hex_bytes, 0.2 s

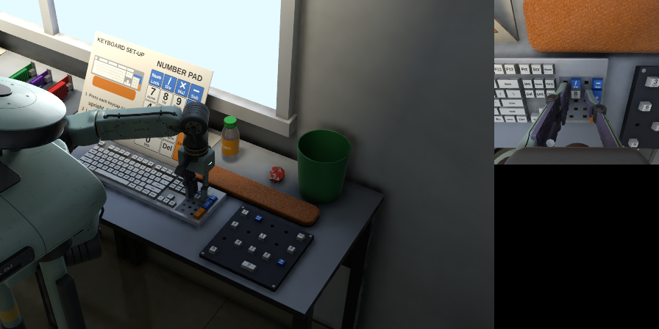R -121 1325 1429, -1 100 0, 86 1 -52, 28. Base. Camera 2169, 1 65 76, 100 -1 0

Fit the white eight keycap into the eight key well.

80B7C57C1867807800C47800800800
